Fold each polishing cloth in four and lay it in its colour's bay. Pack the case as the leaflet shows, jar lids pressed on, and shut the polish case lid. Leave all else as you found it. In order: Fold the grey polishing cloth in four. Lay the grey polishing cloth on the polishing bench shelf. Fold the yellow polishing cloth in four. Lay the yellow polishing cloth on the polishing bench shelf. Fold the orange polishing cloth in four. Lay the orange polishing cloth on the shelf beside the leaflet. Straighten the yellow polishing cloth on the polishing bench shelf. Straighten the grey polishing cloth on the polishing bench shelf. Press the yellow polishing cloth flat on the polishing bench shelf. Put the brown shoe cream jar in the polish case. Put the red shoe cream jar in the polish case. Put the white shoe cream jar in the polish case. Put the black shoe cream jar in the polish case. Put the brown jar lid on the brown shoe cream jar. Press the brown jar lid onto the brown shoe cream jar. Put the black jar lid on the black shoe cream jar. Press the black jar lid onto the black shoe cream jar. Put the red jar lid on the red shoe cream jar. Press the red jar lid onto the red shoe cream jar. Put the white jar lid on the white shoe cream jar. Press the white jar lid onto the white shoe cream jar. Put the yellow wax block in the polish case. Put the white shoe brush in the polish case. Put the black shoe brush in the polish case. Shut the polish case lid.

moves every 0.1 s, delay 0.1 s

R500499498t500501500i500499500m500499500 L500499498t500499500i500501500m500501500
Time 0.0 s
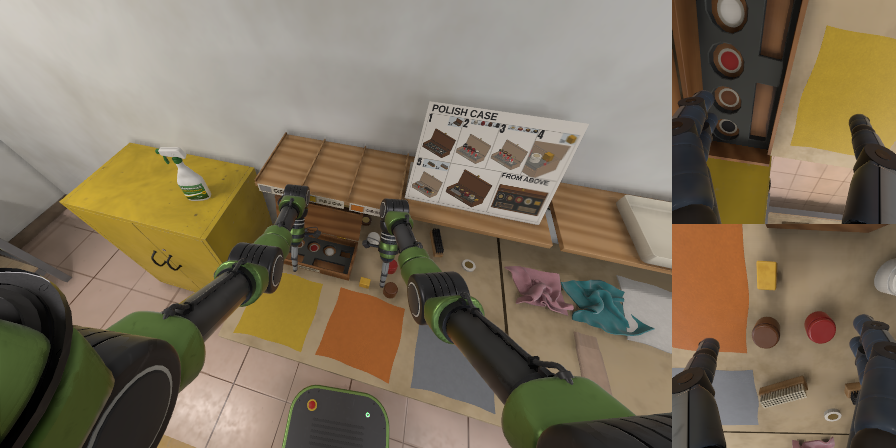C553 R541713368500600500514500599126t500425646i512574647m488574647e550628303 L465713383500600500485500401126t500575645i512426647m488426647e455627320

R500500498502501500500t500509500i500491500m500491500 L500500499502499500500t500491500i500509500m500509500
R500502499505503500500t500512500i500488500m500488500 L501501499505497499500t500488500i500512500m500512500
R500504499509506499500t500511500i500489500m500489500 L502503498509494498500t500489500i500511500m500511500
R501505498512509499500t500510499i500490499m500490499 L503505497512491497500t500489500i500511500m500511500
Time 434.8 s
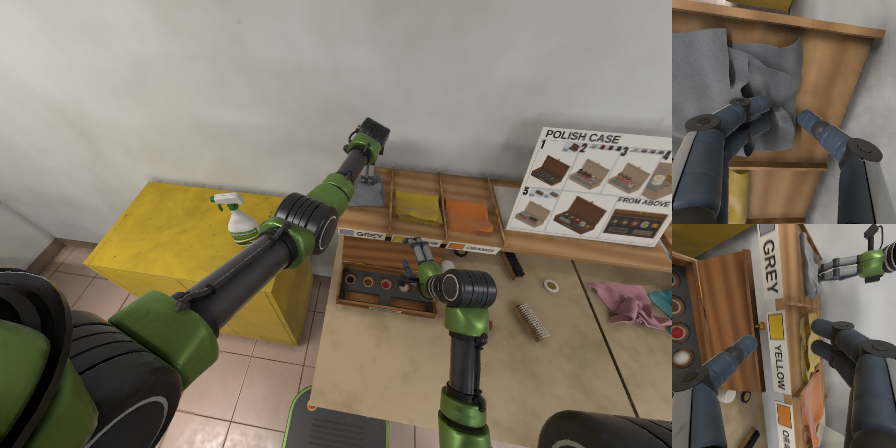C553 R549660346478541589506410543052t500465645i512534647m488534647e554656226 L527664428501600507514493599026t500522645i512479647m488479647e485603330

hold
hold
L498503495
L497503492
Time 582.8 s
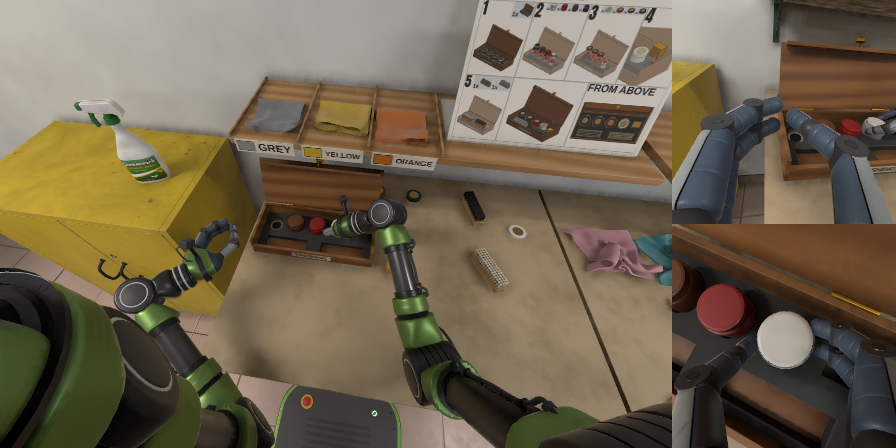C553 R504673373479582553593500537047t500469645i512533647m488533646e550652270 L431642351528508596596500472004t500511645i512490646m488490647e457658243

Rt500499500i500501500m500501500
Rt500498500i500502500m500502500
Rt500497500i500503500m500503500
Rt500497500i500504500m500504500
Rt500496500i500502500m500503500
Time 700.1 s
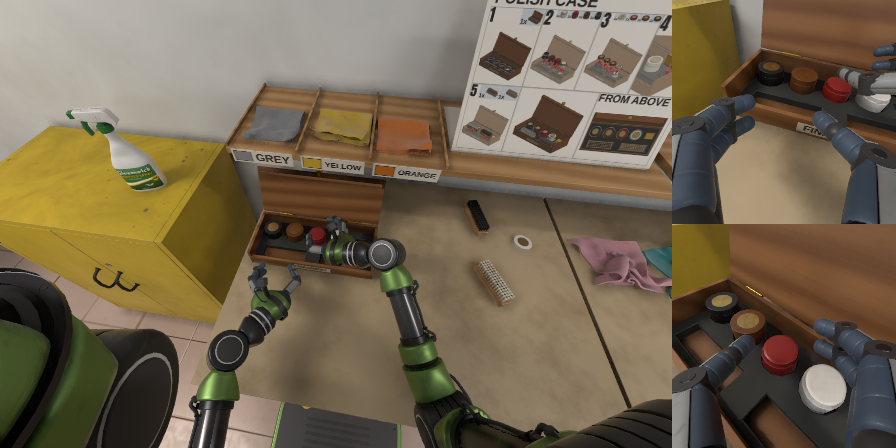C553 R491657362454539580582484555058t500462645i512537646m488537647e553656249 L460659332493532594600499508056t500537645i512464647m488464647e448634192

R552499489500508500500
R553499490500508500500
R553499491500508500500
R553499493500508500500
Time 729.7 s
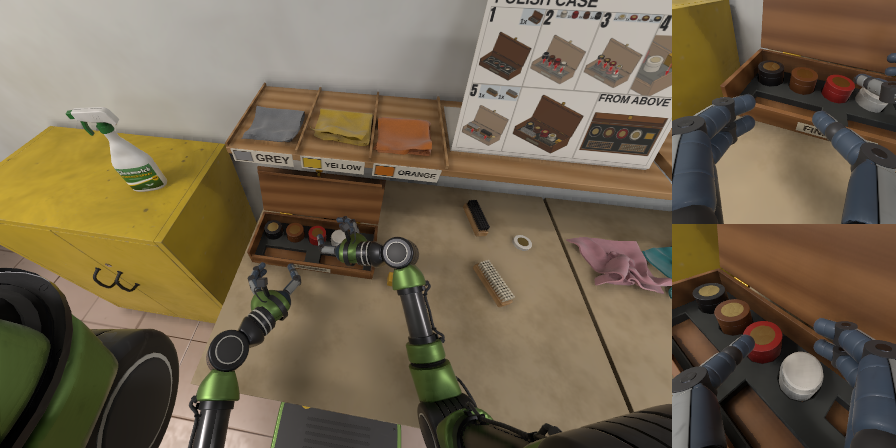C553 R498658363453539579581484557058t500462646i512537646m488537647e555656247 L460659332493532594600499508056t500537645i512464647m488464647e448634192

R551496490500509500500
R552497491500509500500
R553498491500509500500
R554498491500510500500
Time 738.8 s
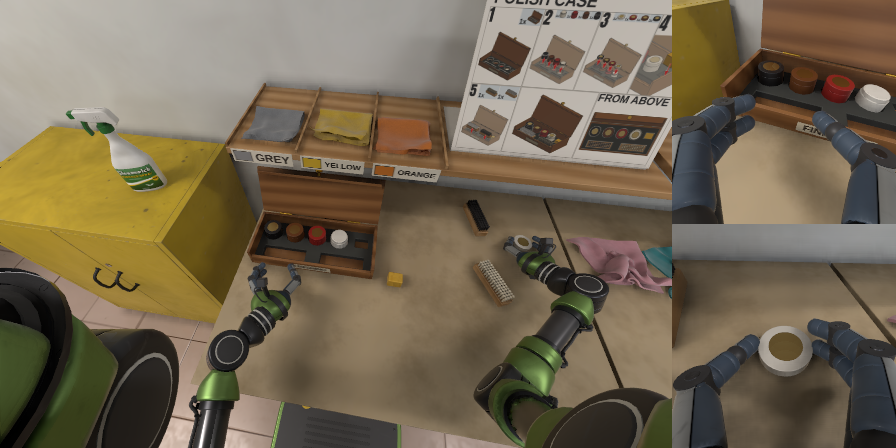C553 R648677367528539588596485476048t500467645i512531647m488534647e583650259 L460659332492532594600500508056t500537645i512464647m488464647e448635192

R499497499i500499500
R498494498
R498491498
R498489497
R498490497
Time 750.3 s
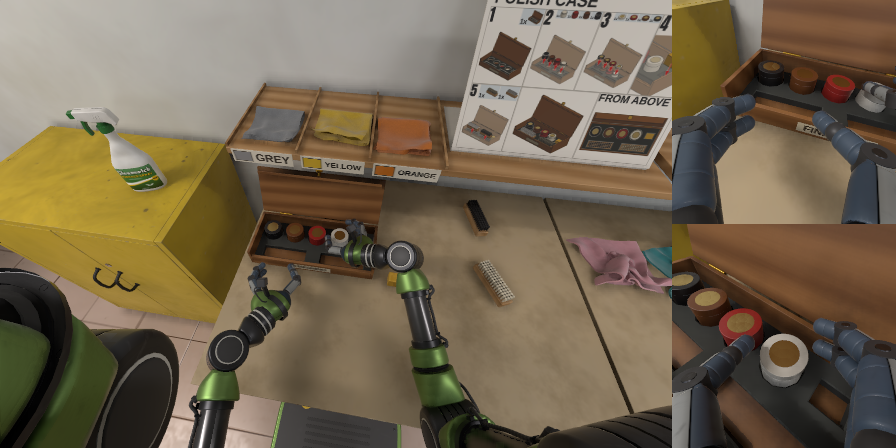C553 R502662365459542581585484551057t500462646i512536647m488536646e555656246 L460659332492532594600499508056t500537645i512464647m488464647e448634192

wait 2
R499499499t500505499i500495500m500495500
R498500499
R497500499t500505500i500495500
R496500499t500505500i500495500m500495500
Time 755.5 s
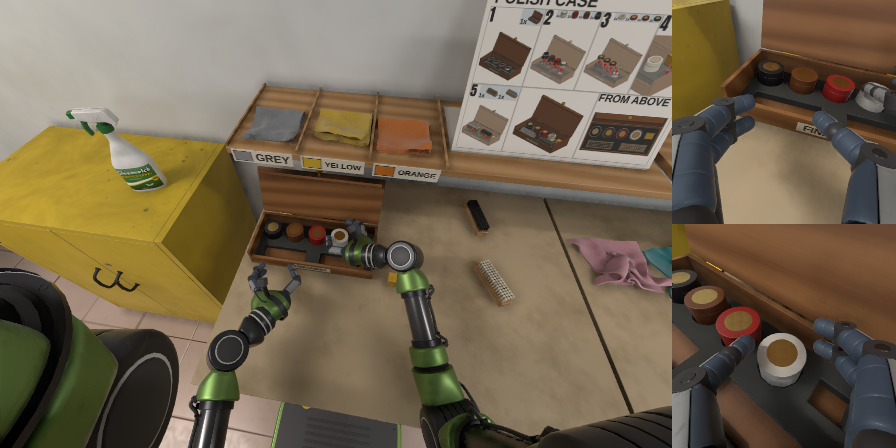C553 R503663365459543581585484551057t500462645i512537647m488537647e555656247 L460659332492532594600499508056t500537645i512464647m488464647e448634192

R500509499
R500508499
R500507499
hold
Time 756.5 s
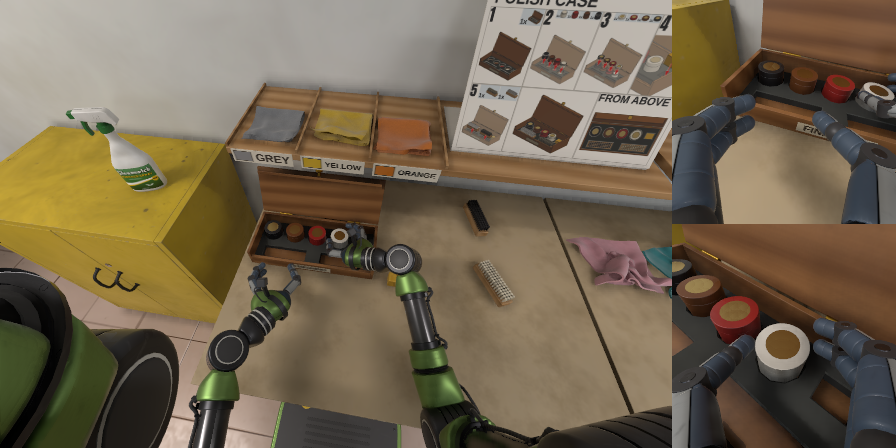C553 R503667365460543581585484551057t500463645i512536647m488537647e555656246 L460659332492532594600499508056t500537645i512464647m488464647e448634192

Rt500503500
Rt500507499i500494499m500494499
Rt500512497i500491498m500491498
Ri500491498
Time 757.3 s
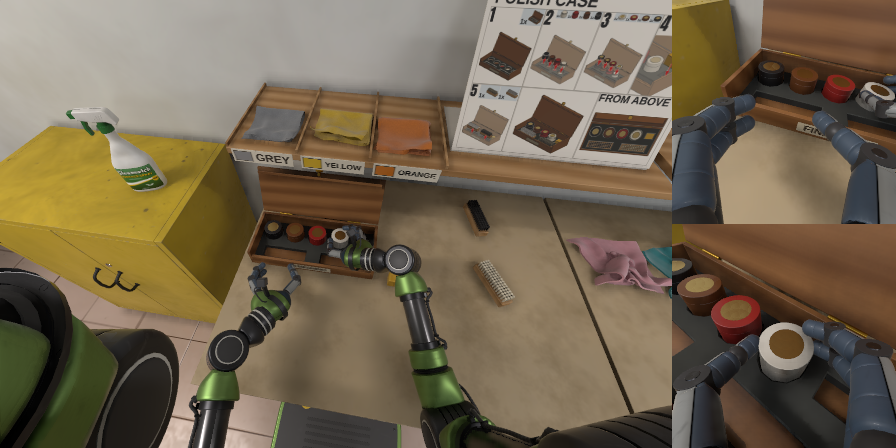C553 R502668365460543581585485551044t500469645i512526646m488533646e555656246 L460659332493532594600499508056t500537645i512464647m488464647e448634192

R500495500t500501500i500503500
R500495500t500501500m500497500
Rt500501500
R500497500
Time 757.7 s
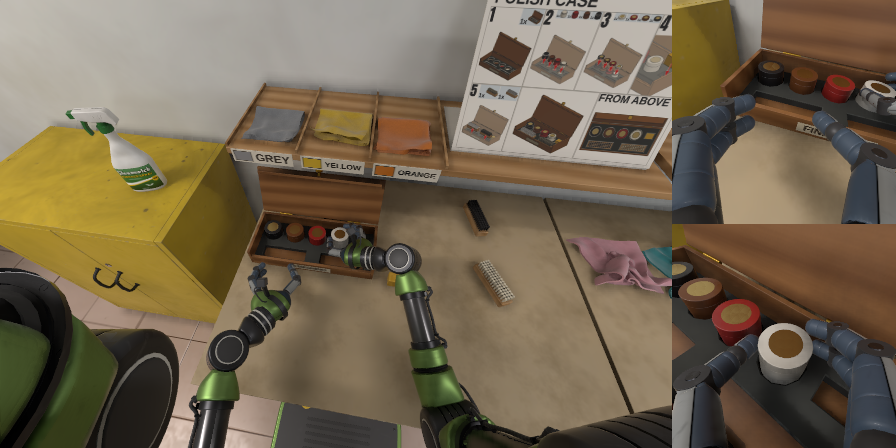C553 R502667365460543581585484551046t500468645i512529646m488533647e555656246 L460659332492532594600499508056t500537645i512464647m488464647e448634192

Rt500501500i500501501
hold
hold
R501501499t500501500m500498500
R501503499
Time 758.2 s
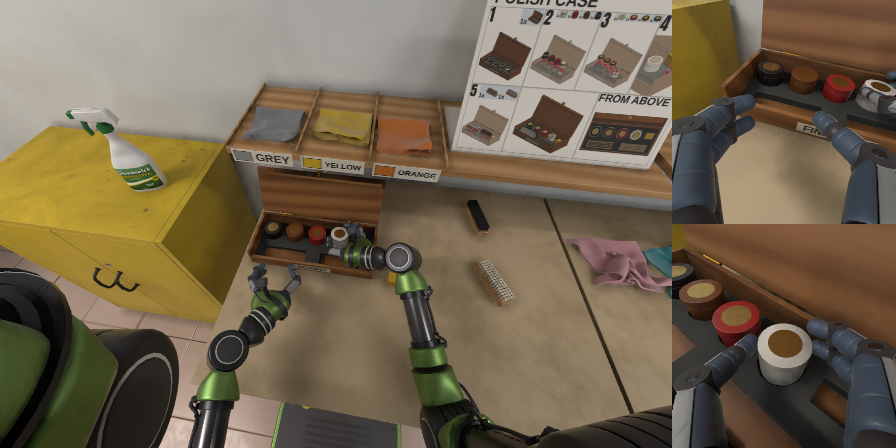C553 R502666366460543581585484551048t500467646i512531647m488533647e555656246 L460659332492532594600499508056t500537645i512464647m488464647e448634192

R501505499
R500505499
hold
hold
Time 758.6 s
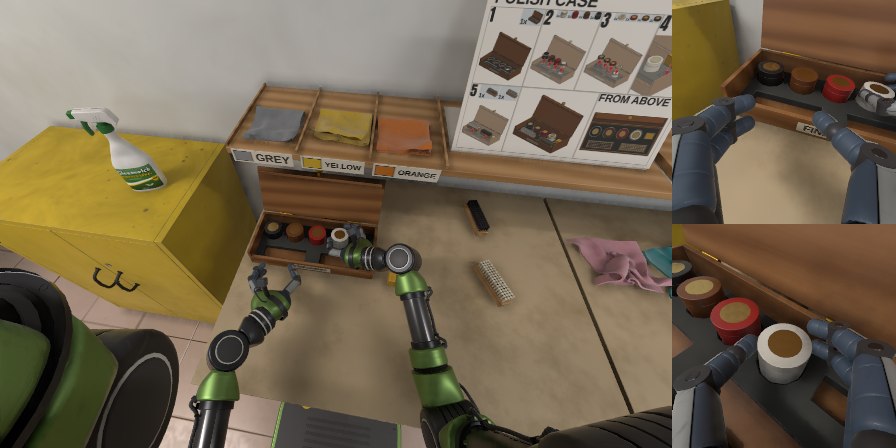C553 R502667366459543581585485551048t500467646i512531647m488533647e555656246 L460659332492532594600499508056t500537645i512464647m488464647e448634192

R500501500
hold
hold
hold
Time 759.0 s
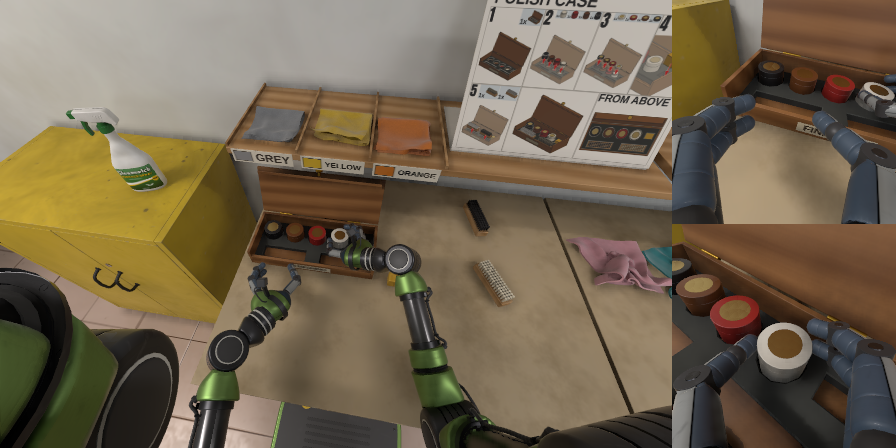C553 R502668366459543581585484551048t500467646i512531647m488533647e555656246 L460659332492532594600499508056t500537645i512464647m488464647e448634192

Rt500501500m500499500
hold
Rt500499500i500501500m500501500
Rt500498500i500503500m500502500
Rt500496500i500504500m500504500
Rt500495500i500505500m500505500
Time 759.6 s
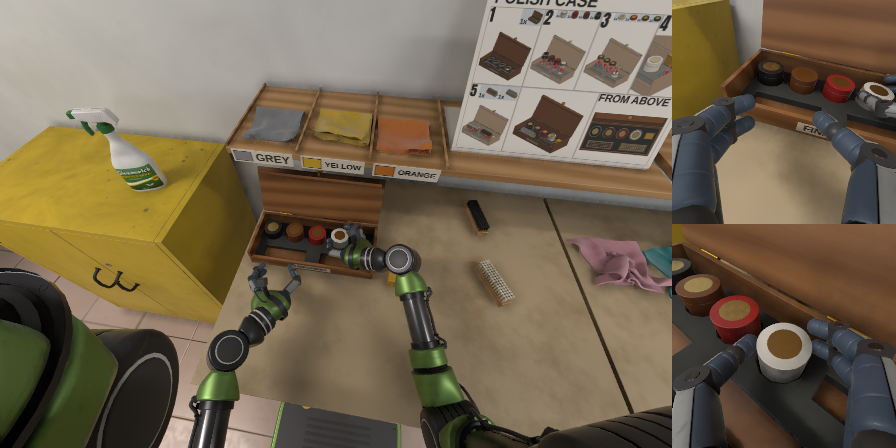C553 R502668366460543581585484551050t500466646i512531647m488533647e555656246 L460659332492532594600499508056t500537645i512464647m488464647e448635192

Rt500497500i500505500m500503500
hold
hold
hold
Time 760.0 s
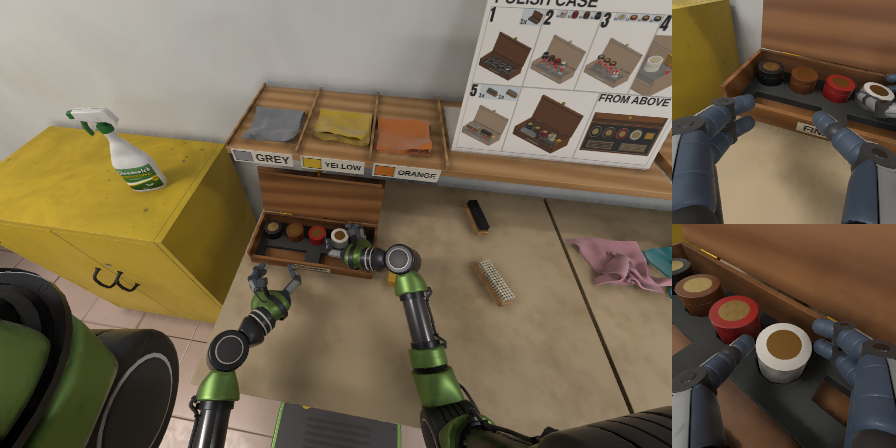C553 R502668366460543581585484551058t500462646i512537647m488537647e555656246 L460659332492532594600499508056t500537645i512464647m488464647e448634192

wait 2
R500497499 L500498499
R500492499e500492500 L500492499e500492500
R500484499e500484500 L500483499e500484500
R500474499e500477501 L500474499e500477500
R500469499e500474501 L500469499e500474500
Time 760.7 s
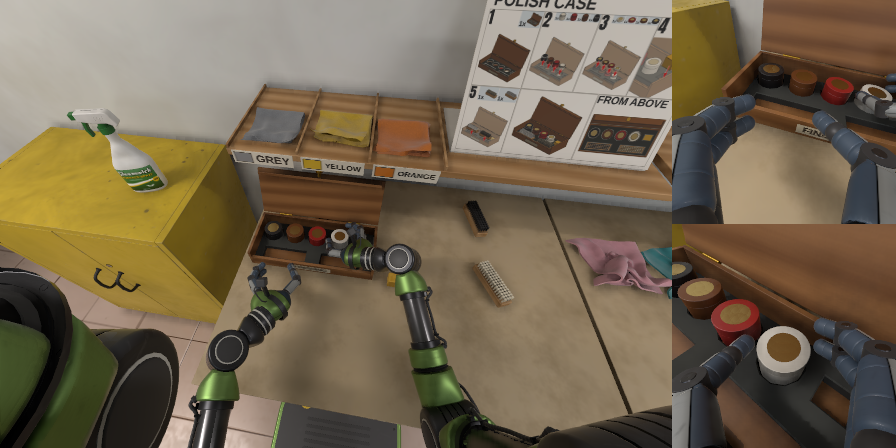C553 R506671365460543581585484551058t500462646i512537647m488537647e558658246 L464661332493532594600499508056t500537645i512464647m488464647e452637192

R500467500e500473501 L500468500e500473500
R500470500e500472501 L500470500e500472500
R500471499e500472500 L500471500e500472500
R500472499e500472500 L500472499e500472500
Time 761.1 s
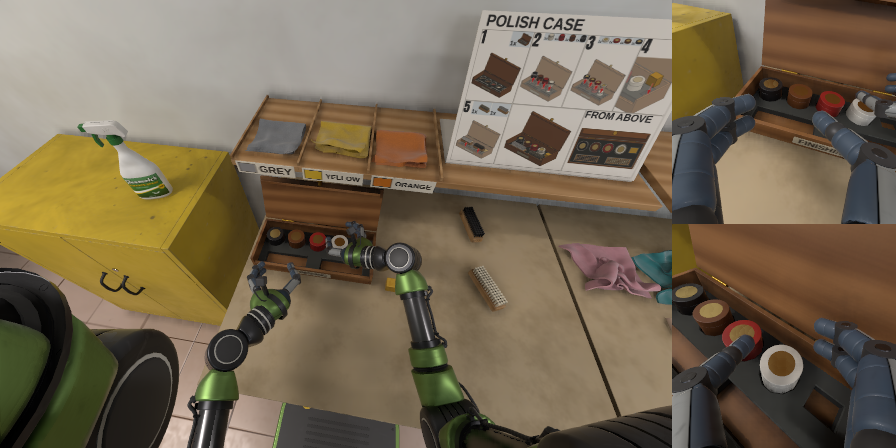C554 R505667362460543581585484550058t500462646i512537647m488537647e557657242 L462658329493533594600499508056t500537645i512464647m488464647e450636188

R500473499e500472500 L500472499e500472500
R500473499e500472500 L500472499e500472500
R500477499e500472499 L500476499e499472500
R500484499e500478499 L500484499e499478501
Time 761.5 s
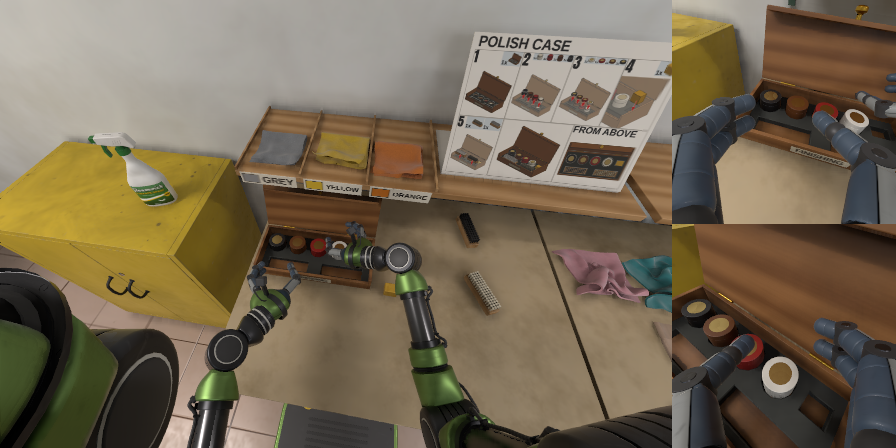C553 R504667364460543581585484550058t500462646i512537647m488537647e556657244 L461658331493533594600499508056t500537645i512464647m488464647e449635190

hold
hold
hold
L500498500
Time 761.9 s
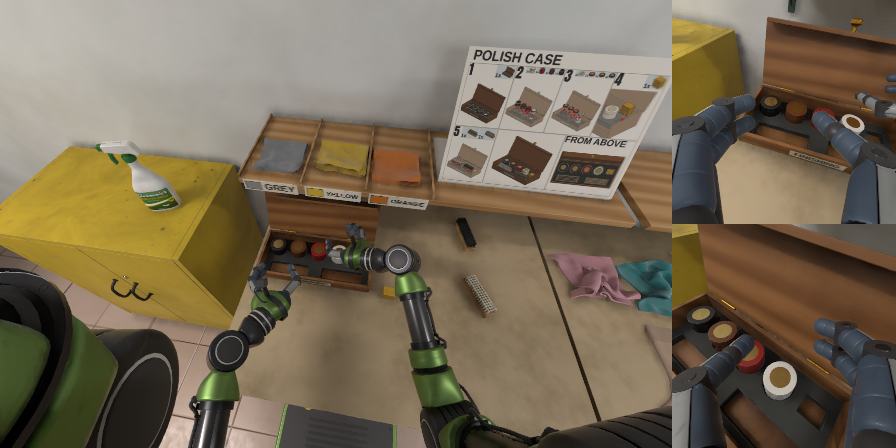C554 R505669363460543581585485550058t500462646i512537647m488537647e556657243 L462659330493532594600500508056t500537645i512464647m488464647e449635190

hold
hold
R501498498t500501500i500499500m500499500 L500499500
R506496492497500502500t500503499i500498499m500498499 L500499506
R513494483494500503500t500506499i500495499m500495499 L500498514499499500500
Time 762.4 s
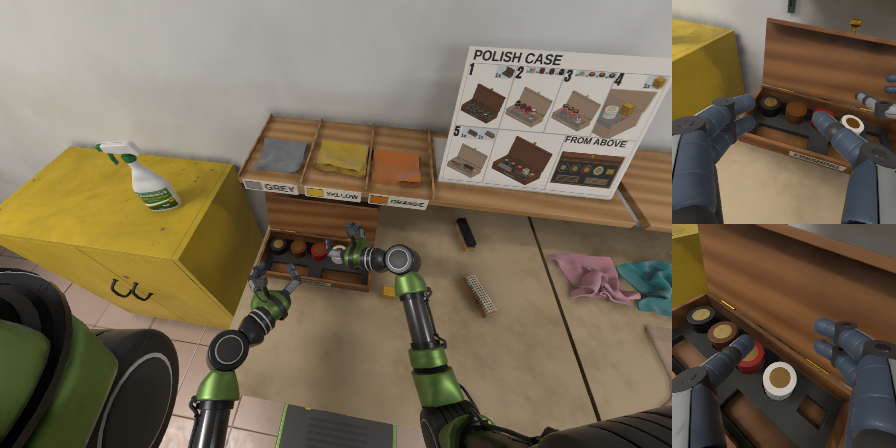C554 R505669363460543581585484550058t500462646i512537647m488537647e556657243 L462659330493532594600499507056t500537645i512464647m488464647e449635190

R522494473488500505500t500502500i500498500m500498500 L499498524
R529494466486499506500t500506500i500495500m500495500 L499497531498499500500
R525493469493498501500t500499500i500501500m500501500 L497497536498498500500
R517491478503497495500i500501500m500501500 L496497537497498500500
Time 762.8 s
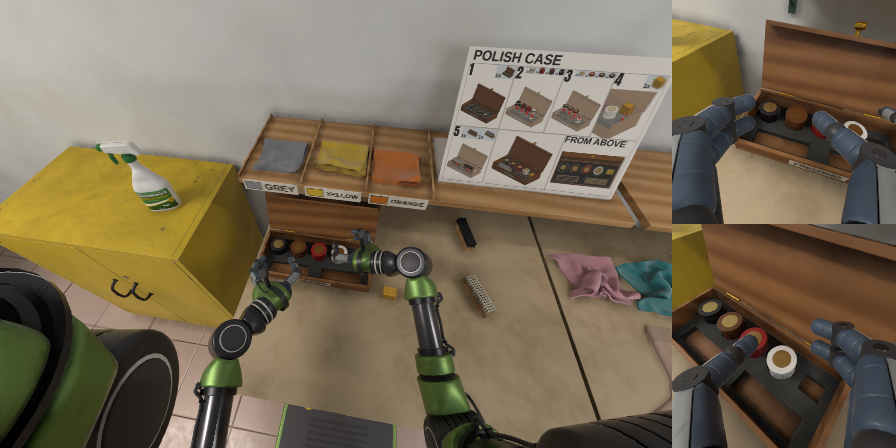C554 R510667356458549576586494551051t500466645i512534646m488534647e557657239 L462659337493533594600499508056t500537645i512464647m488464647e449640196

R509492488511496489500t500497500 L493498535497498500500
R505494496514495486500 L489497533497498500500
R503496500516494485500 L485498531498497500500
R502496501516493484500 L482498528498497500500
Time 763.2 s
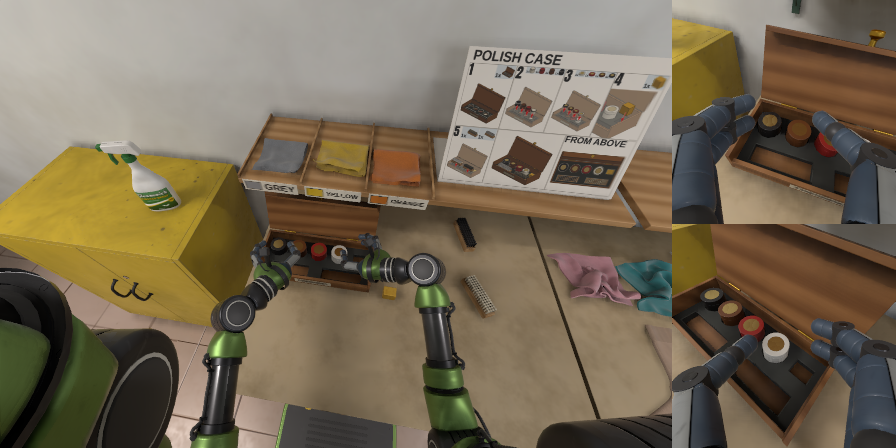C554 R515665351459547578582483554052t500465645i512534646m488534647e558657233 L460658348491536593599500510056t500537645i512464647m488464647e449647209

R502496502516493484500 L478499525498497500500
R501496501516493484500 L475499520497497500500
R501496501516493484500 L480500514
R500496501515493484500 L488499507
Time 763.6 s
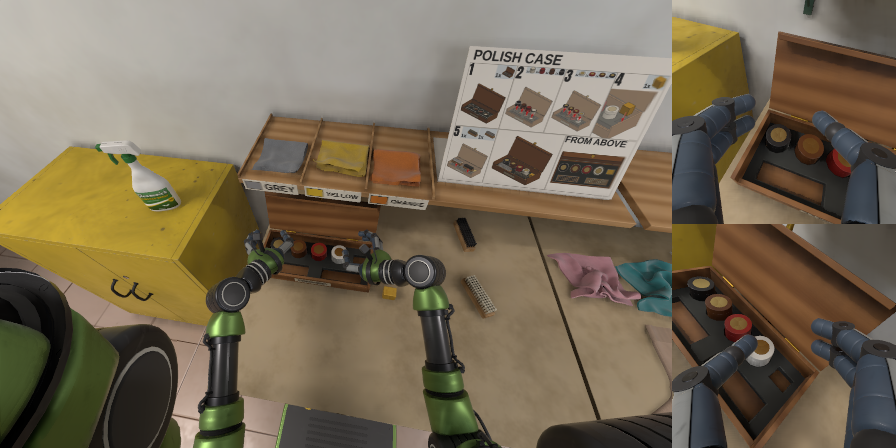C554 R516664351460540583573459555052t500465645i512534646m488534647e558657232 L453658357488539591599500513056t500537645i512464647m488464647e452652219

R500497500511495489500
R499498499506497494500
hold
R500499499
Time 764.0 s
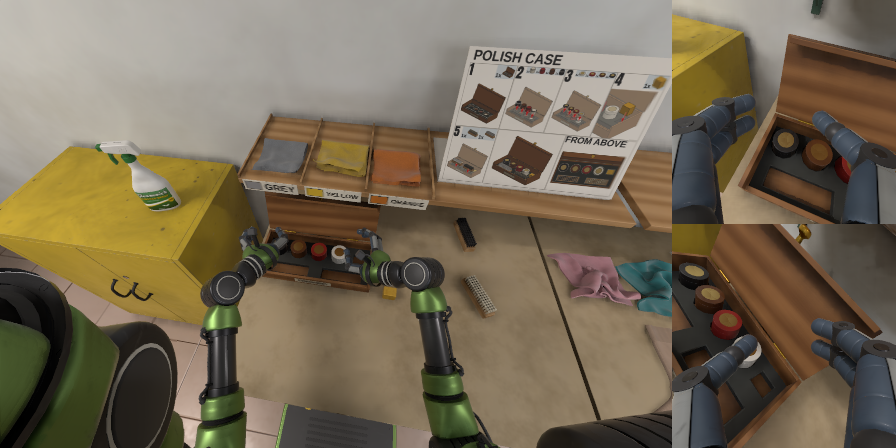C554 R516663352460534585563443553052t500465645i512534646m488534647e558657231 L450658359487540591599500514056t500537645i512464647m488464647e453653222

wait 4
L500499498
hold
hold
hold
R501498497502499496500 L500499500499499499500
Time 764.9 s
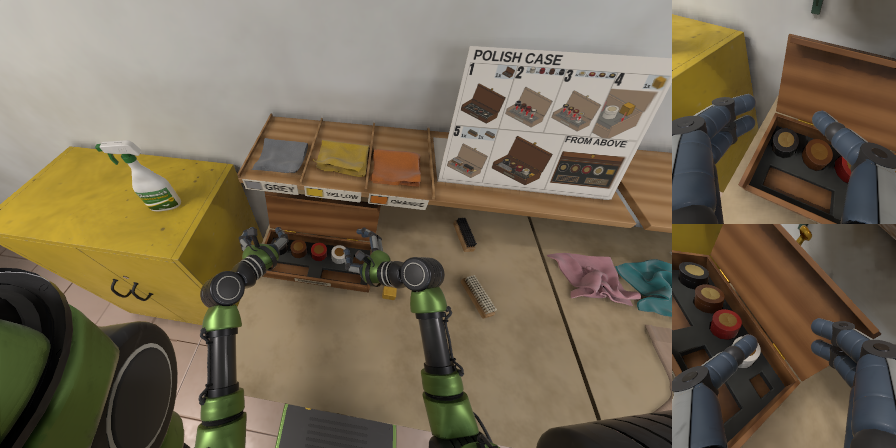C554 R515663352460534585563442552052t500465645i512534646m488534647e558657231 L450658359487540591599500514056t500537645i512464647m488464647e453653222

R501498496505498493500 L499499501496499499500
R502499497508496488500 L499500503494499499500
R502500499510495485500 L498500504492498499500
R502501501511494482500 L498500505491498498500
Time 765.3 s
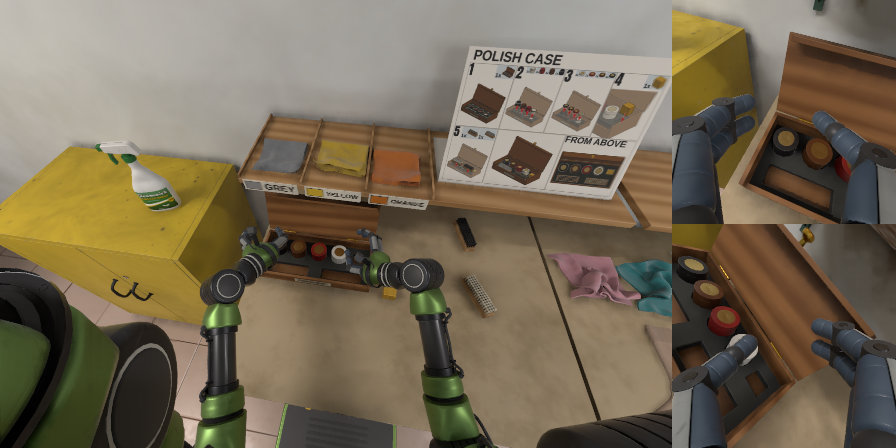C554 R516663351461533586558436551052t500465645i512534646m488534647e558657230 L450658359486543589599500515056t500537645i512464647m488464647e452653223

R502501502511493481500 L497500506490498498500
R503501502511493480500 L495500505490498498500
R503501502511493480500 L493500505491498498500
R502501501510492480500 L490501504491498498500
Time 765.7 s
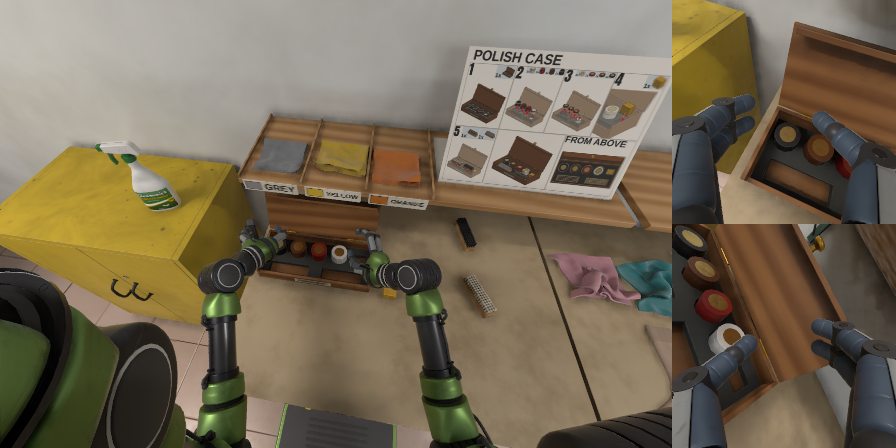C554 R517663352461531587539420546052t500465645i512534646m488534647e558657230 L449659361485552584598500517056t500537645i512464647m488464647e451655229

R502501500510492481500 L487502503491499499500
R502501499510491481500 L484501503491499499500
R503501499510491480500 L482501503492499499500
R503501499509491480500 L480501504493499498500
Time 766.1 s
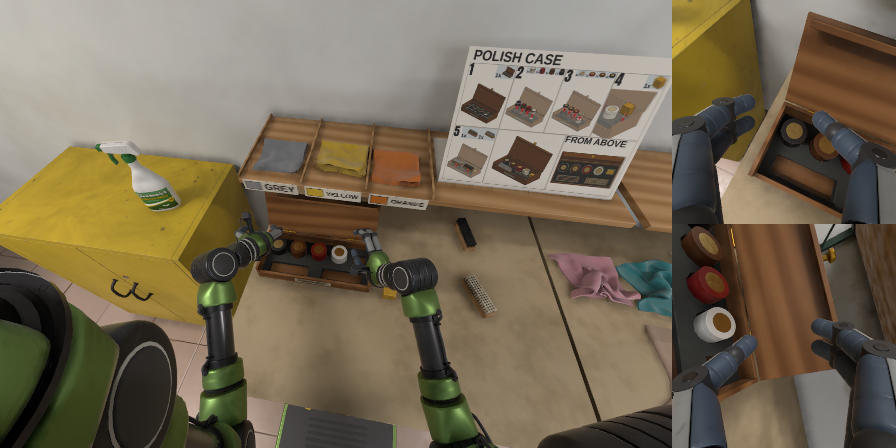C554 R517664353459529587516409538052t500465645i512534646m488534647e558657230 L445660363485561578598500519056t500537645i512464647m488464647e451656236

R502501499509491480500 L478502503493499498500
R502501498508491480500 L475503503494500499500
R502501498508490480500 L473504502494500499500
R502502497507490480500 L472504501495500499500
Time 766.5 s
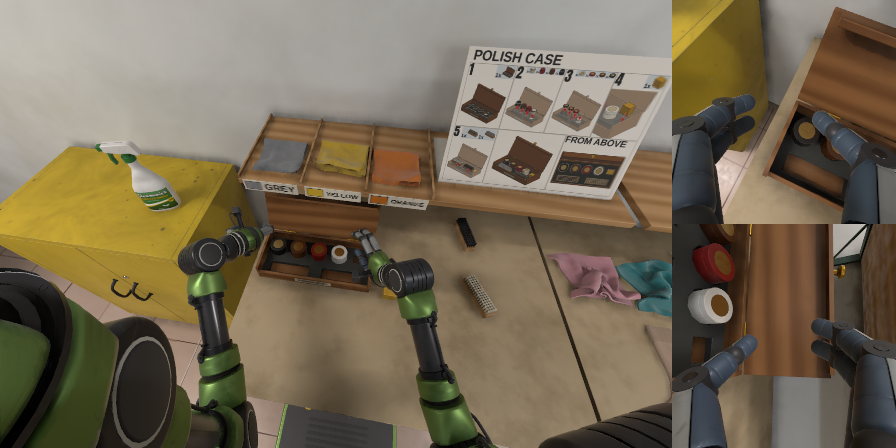C554 R518664352457530585492405529052t500465645i512534646m488534647e559657230 L439661364486567573598499520056t500537645i512464647m488464647e451657243

R502502497507490480500 L472504501495500499500
R502502497507490480500 L471503499496500500500
R503502497506489480500 L470503498496500500500
R503503496506489480500 L470503497496499500500
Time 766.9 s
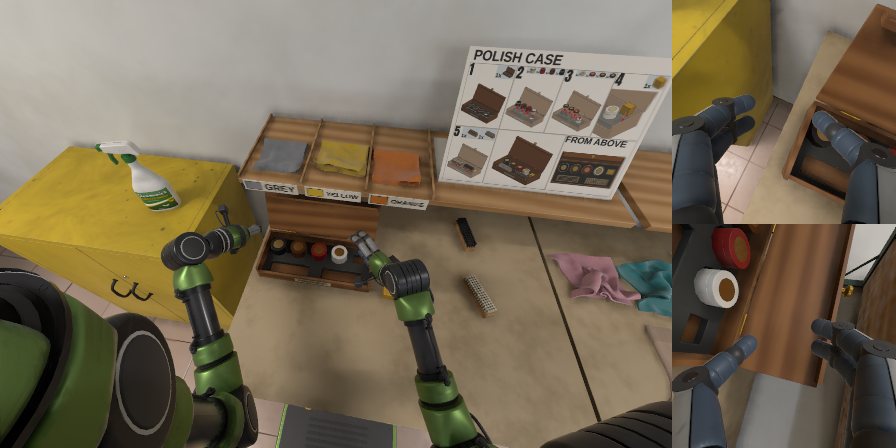C554 R519665352454533582468407520052t500465645i512534646m488534647e559657230 L429662364487571569598499519056t500537645i512464647m488464647e449657248

R503503496505489480500 L471503497
R503503495505489480500 L476503497498500499500
R503503495504488480500 L482502498
R504504494504488480500 L489501498499500500500
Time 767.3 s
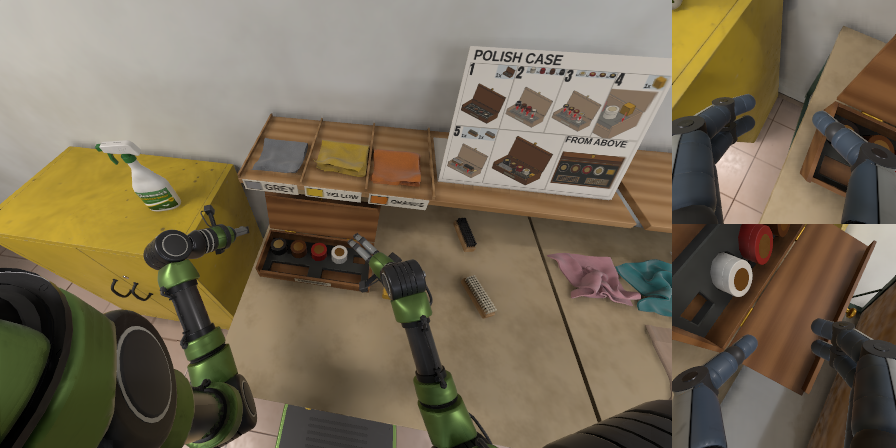C554 R520666351452539579446416509052t500465645i512534646m488534647e559657230 L420664364487573567598500520056t500537645i512464647m488464647e447657253

R504504494503488480500
R504505494503488480500
R505505494502488480500 L500499499
R505505493502488480500
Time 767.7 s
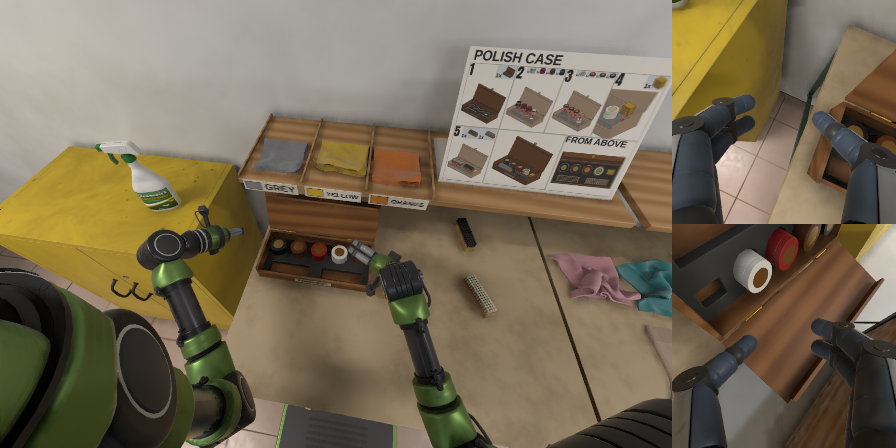C554 R521668349451547574428430497052t500465645i512534646m488534647e559657229 L417664363487574566598500520056t500537645i512464647m488464647e447657254

R506505493501488480500
R507505492500488480500
R508505492500488480500
R508506491500487480500
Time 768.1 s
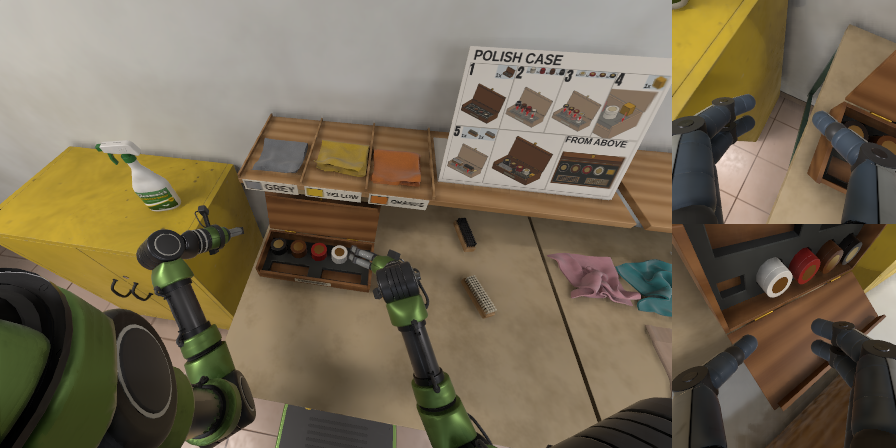C554 R522670347453557568416448485052t500465645i512534646m488534647e559657229 L417664364487574566598500520056t500537645i512464647m488464647e446657254

R508506491499487480500
R509506491498487480500
R509506491498487480500
R510506491498487481500
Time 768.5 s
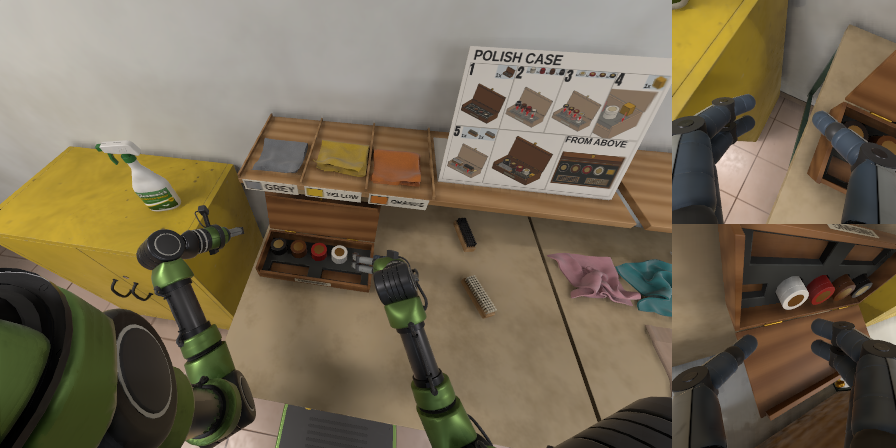C554 R525672344458568560409468473052t500465645i512534646m488534647e560657229 L417664364487574566598500520056t500537645i512464647m488464647e446657254

R510507490497487481500
R510507489497487481500
R510507489496487481500
R511506489496486481500
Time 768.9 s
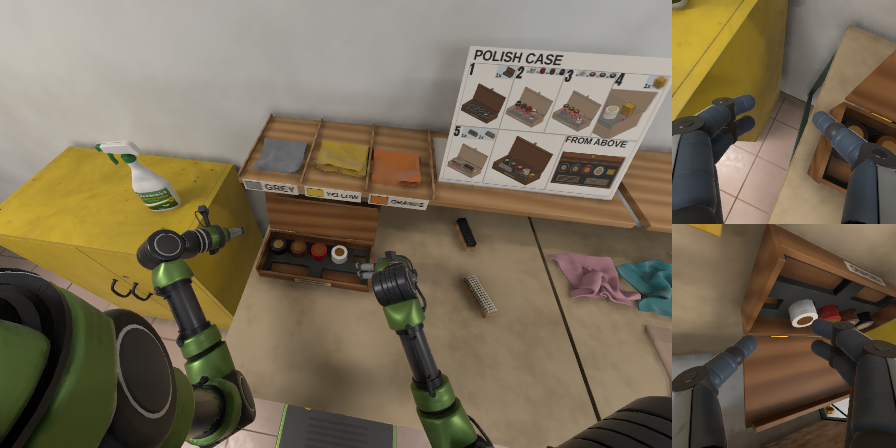C554 R528675341465578553409487460052t500465645i512534646m488534647e560657228 L417664364487574566598500520056t500537645i512464647m488464647e446657254

R512506489495486481500
R512506489495486482500
R512505489495486482500
R512505489494486482500
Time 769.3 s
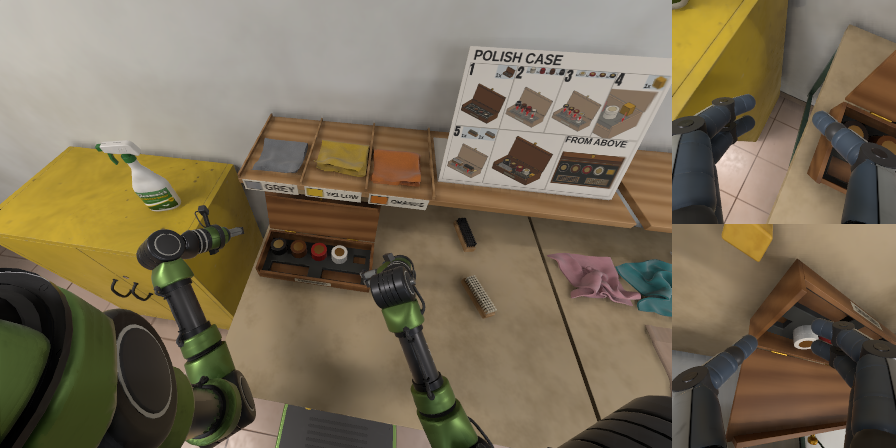C554 R532677338475587543416503447052t500465645i512534646m488534647e560657228 L417664364487574566598500520056t500537645i512464647m488464647e446657254

R512505489494486482500
R513505489494486482500
R513505489494485483500
R514505489493485483500
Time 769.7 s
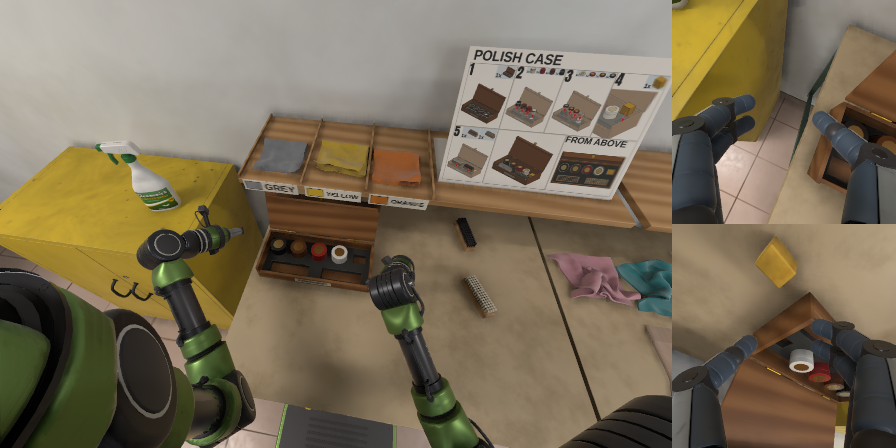C554 R536679334487593534427515433052t500465645i512534646m488534647e561657227 L417664364487574566598500520056t500537645i512464647m488464647e446657254

R515504490493485483500
R515503491493485483500
R515503492494485483500
R514504493494484484500
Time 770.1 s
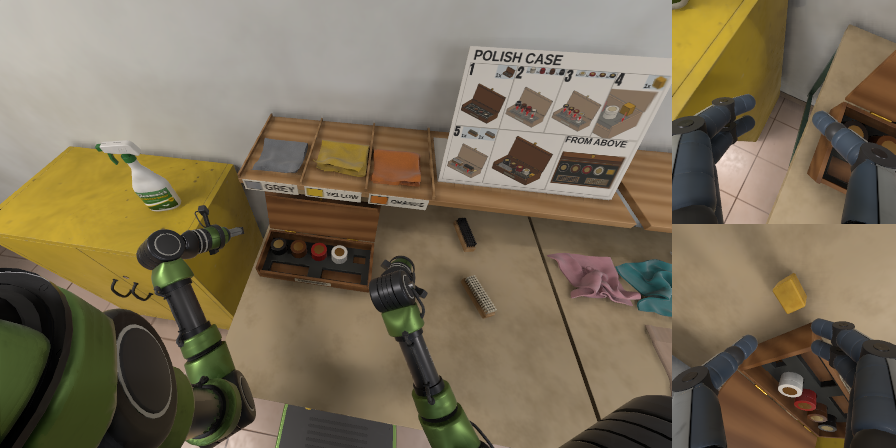C554 R541681331500597526443522421052t500465645i512534646m488534647e561657226 L417664364487574566598500520056t500537645i512464647m488464647e446657254

R513505494494483486500
R510509496495482490500
R506513499496480495500
R502516501497481500500
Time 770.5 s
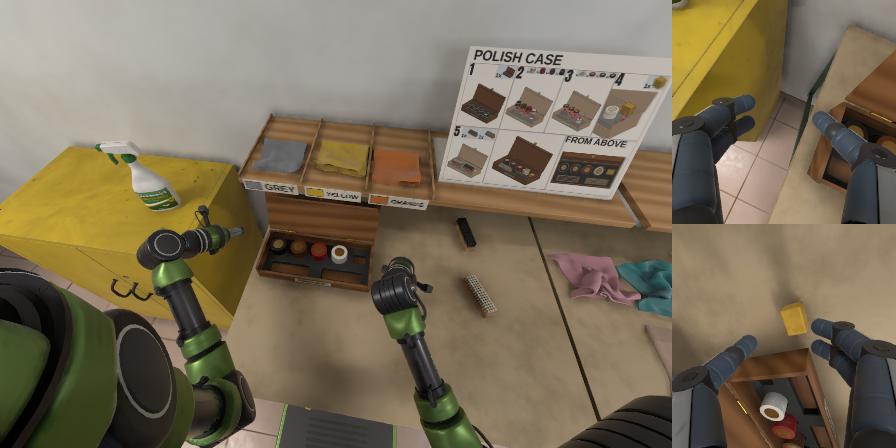C554 R545683329512597520463523410052t500465645i512534646m488534647e562656224 L417664364487574566598500520056t500537645i512464647m488464647e446657254

R499516502498482503500
R498513502500486504500
R498509501501490504500
R499505500
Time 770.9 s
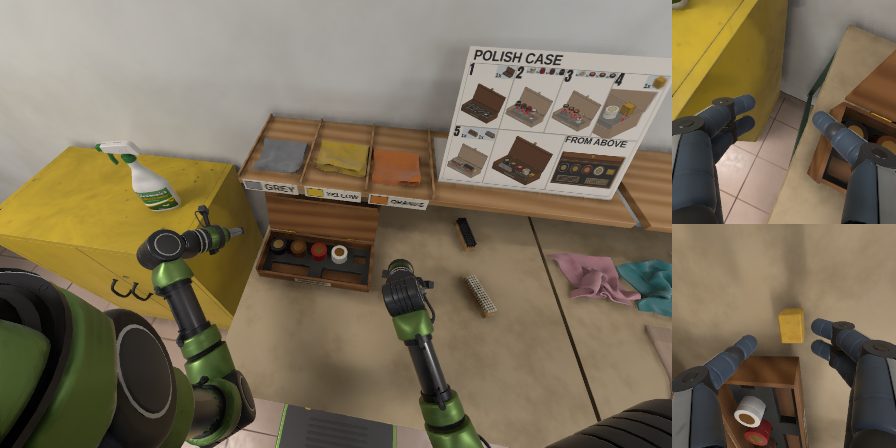C554 R545688330507598519481520404052t500465645i512534646m488534647e562656221 L417664364487574566598500520056t500537645i512464647m488464647e446657254

hold
R500501499500499501500
hold
hold
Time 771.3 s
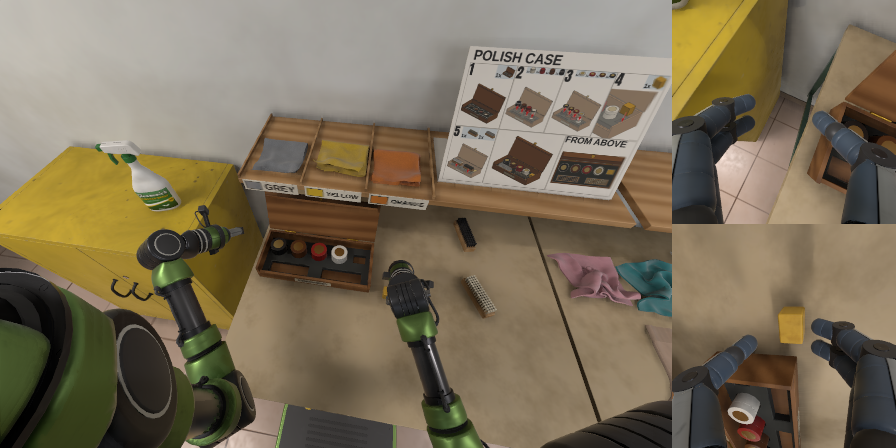C554 R545689330504598520485521403052t500465645i512534646m488534647e561656220 L417664364487574566598500520056t500537645i512464647m488464647e446657254

hold
R499503500500501500500t500502500i500497500m500497500
R498507500499502500500t500503500i500498500
R497510501t500502500i500498500
R497511500499502501500t500504500i500497500m500497500
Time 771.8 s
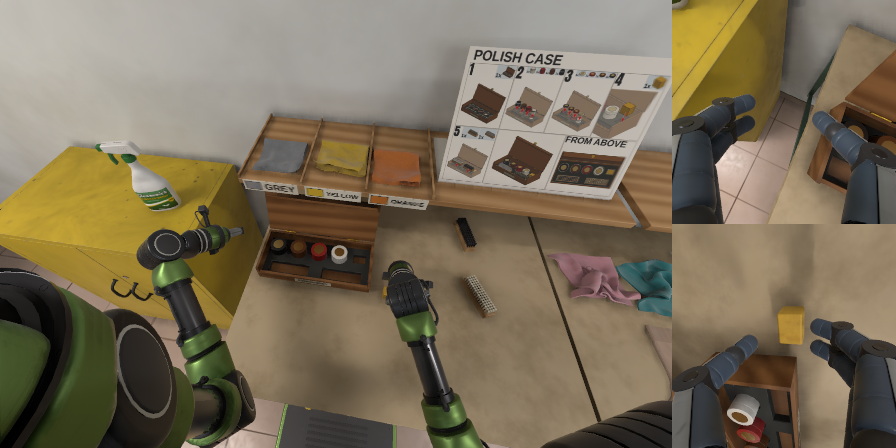C554 R545690330504598520485520403050t500466645i512533646m488533647e561656220 L417664364487574566598500520056t500537645i512464647m488464647e446657254

R498510500t500501500i500499500m500499500
R499509499
R499509499t500499500m500501500
R500509498
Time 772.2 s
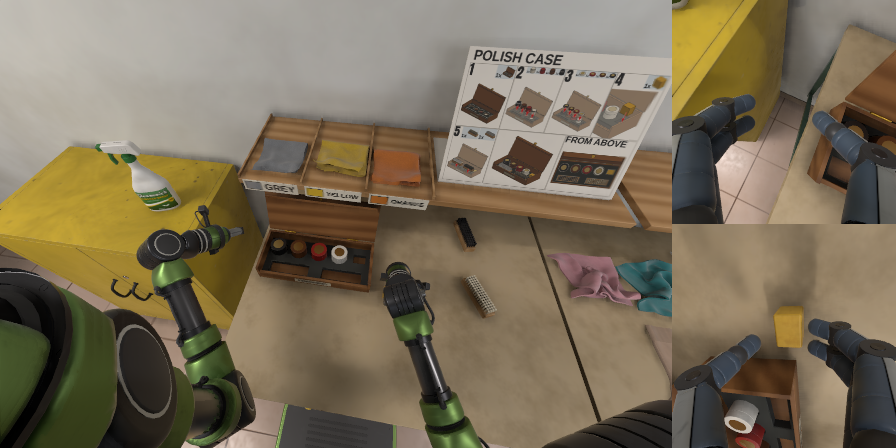C554 R544694331503598519483519403046t500468645i512531646m488531647e561656221 L417664364487574566598500520056t500537645i512464647m488464647e446657254

R500510498
R500510499
R500508499
R501506499
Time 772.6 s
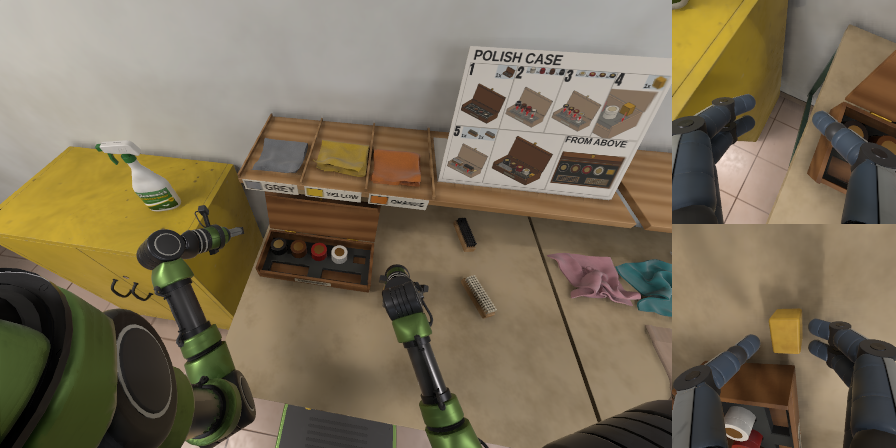C554 R544697330503598519483519403047t500468645i512531646m488532647e562656220 L417664364487574566598500520056t500537645i512464647m488464647e446657254

R501503499
hold
hold
hold
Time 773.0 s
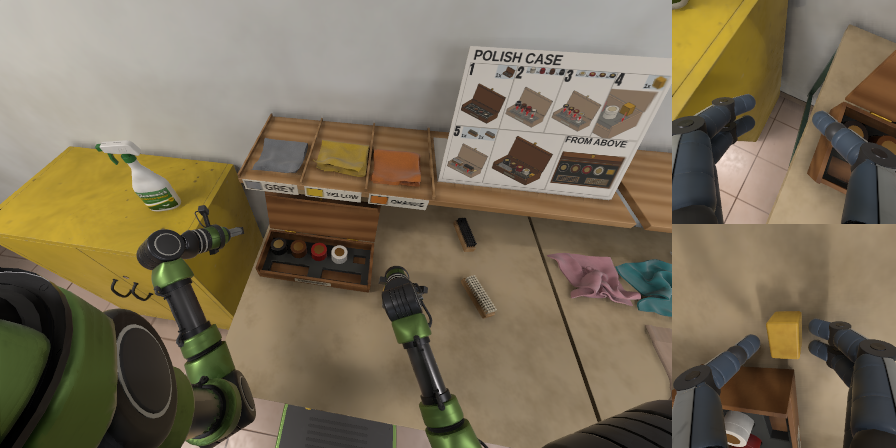C554 R544699330503598519483519403047t500468645i512531646m488532647e562656220 L417664364487574566598500520056t500537645i512464647m488464647e446657254

Rt500505500i500495500m500495500
R501500498
Rm500495500
R502500498t500505500i500495500m500495500
Rt500505500i500495500m500495500
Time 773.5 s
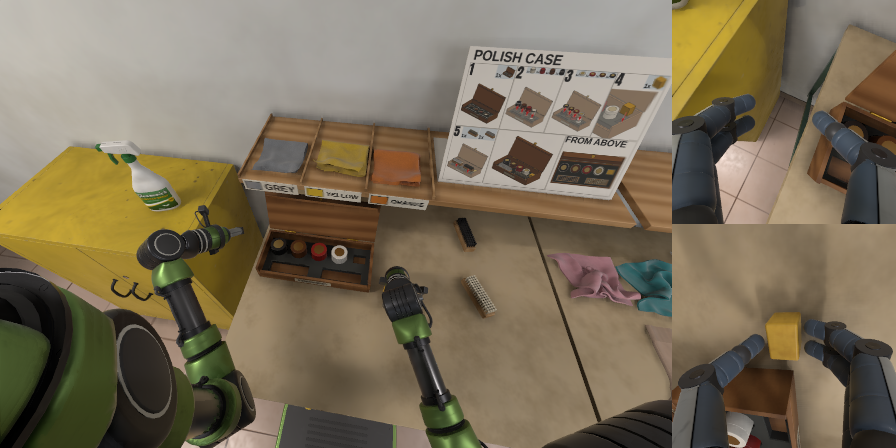C554 R544699330503598519483519403038t500472645i512527646m488527647e562656220 L417664364487574566598500520056t500537645i512464647m488464647e446657254

Rt500505500m500495500
Rt500505500i500495500m500495500
Rt500505500i500495500m500495500
Rt500501500i500499500m500499500
Rt500504499i500497499m500497499
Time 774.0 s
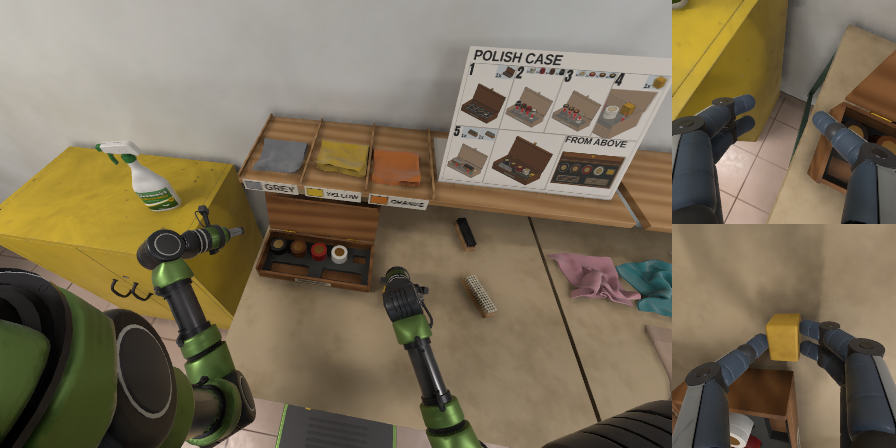C554 R544699330503598519483519403028t500477646i512522647m488522647e562656219 L417664364487574566598500520056t500537645i512464647m488464647e446657254

R500500499t500507497i500495498m500494498
Rt500509497i500494498
Rt500509497i500493498m500492498
hold
hold
